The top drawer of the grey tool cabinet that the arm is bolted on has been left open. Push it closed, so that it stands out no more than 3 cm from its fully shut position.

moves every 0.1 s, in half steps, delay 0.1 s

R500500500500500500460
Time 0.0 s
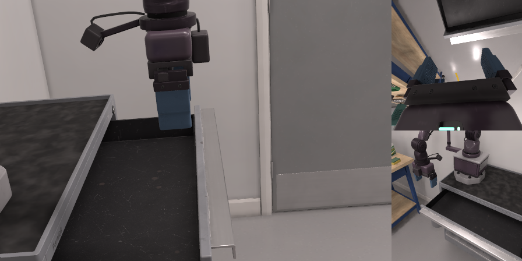C522 R490554399499600500498500600094e436454405

R505504511500500500460
R511510527500500500460
R519516547500500500460
R525522564500500500461
R530528578
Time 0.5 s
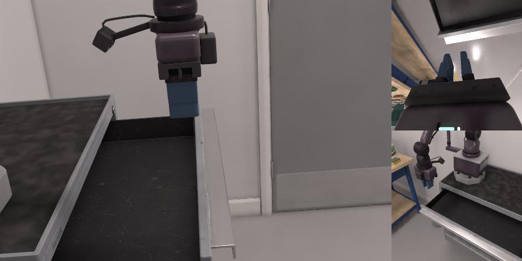C522 R493556406499600500498500600008e438455408

R534530583
R533532587
R532536589
R533540587
R535542585
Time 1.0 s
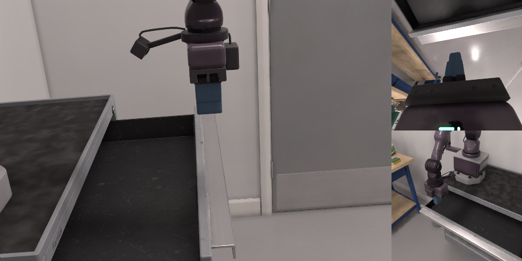C522 R502565429499600500498500600000e447464419

R534546583
R533552580
R532558574
R528564569501502498500
R526574563
